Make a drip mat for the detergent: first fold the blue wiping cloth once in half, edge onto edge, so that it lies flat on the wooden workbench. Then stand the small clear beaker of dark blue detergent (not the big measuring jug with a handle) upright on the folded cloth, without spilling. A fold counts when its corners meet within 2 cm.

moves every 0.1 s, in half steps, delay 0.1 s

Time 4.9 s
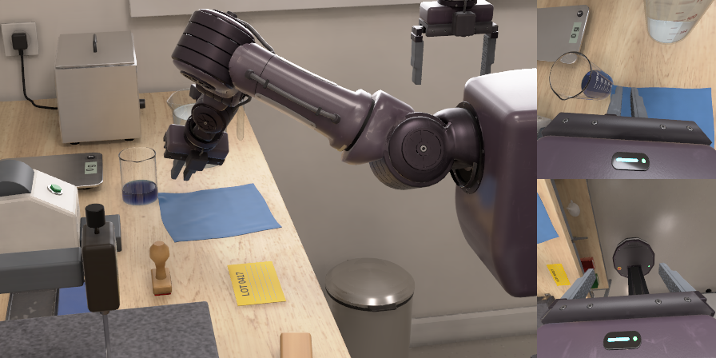C524 R573615614500600500598500517110e645550591 L452672644464579549593526527014e478580544

L482524505
L482526505
L487522502
L494516500
L500512500
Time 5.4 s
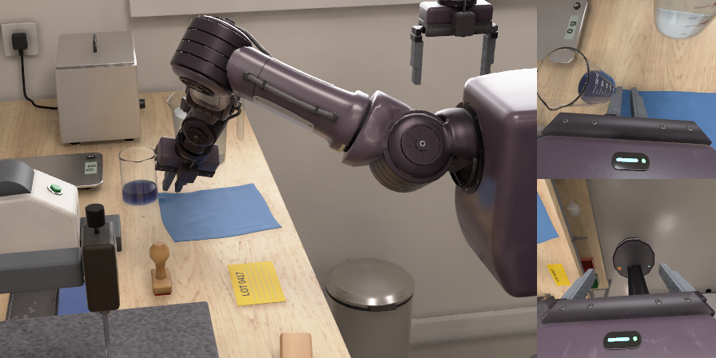C524 R572615614500600500598500517110e645550591 L447679646464579549593526527014e477583547

L503510497
L503506497
hold
R501500499
hold
L501502496500500500509
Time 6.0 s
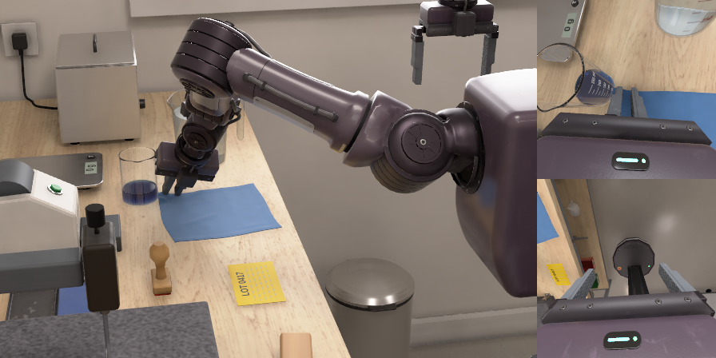C524 R573615614500600500598500517110e645550591 L447681646463579549593526527013e477585548

hold
L501502496500502500517
L500502497
L498502496499500499525
L497504494
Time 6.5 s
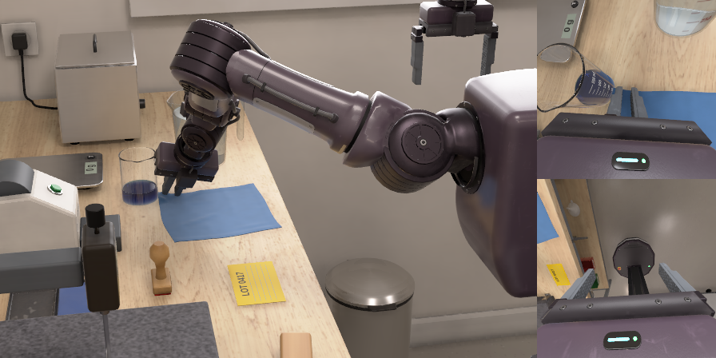C524 R573615614500600500598500517110e645550591 L447681646464579550593526526020e477585548

L495506493499500499512
L493506490
L493506490
L491506492
L493506493
